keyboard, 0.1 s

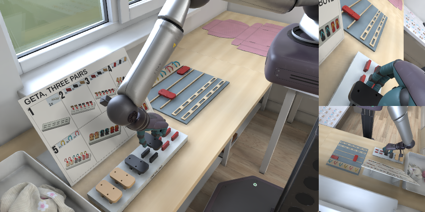R -30 615 616, 0 100 3, 64 -2 77, 33, tips 15 22 124, 24 70 125, 6 70 125, -10 42 56, -22 42 51. Base. Camera 703, 0 61 79, 100 0 0

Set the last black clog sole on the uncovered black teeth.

> a1 f7 s2 x15
